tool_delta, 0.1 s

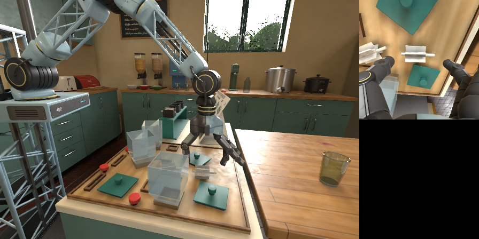R 98 310 532, 3 100 -1, 99 -3 -11, 109, tips 0 -67 176, 30 125 157, 0 65 178, -30 124 158. Base. Camera 394, 0 28 96, 100 -1 0

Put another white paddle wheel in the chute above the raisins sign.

R501498515500500500501t500500500i500501500m500500500r500502498 B500500500
